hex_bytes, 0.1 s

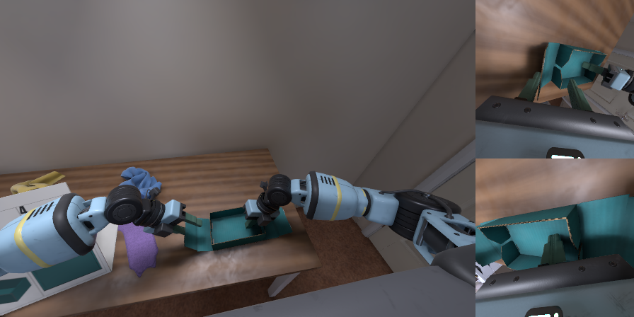R 40 573 265, -39 92 -7, 90 40 17, 0. L -149 502 224, 56 82 10, 81 -57 15, 54. Base. Camera 588, 0 68 74, 100 0 0

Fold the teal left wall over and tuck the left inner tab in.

800800800800800800F4580487B81673C804802944800800800
